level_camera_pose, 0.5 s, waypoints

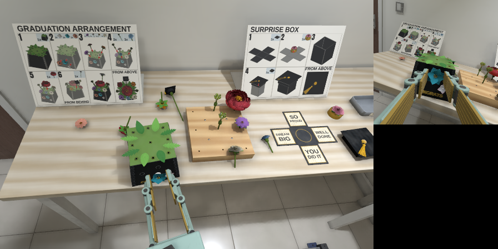R -39 563 223, -27 19 94, 95 -8 29, 44. Base. Camera 671, 5 80 60, 100 -6 0
R490641306473519594595492529044 B500500500

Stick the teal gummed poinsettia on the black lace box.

R492645306476510597595483525033
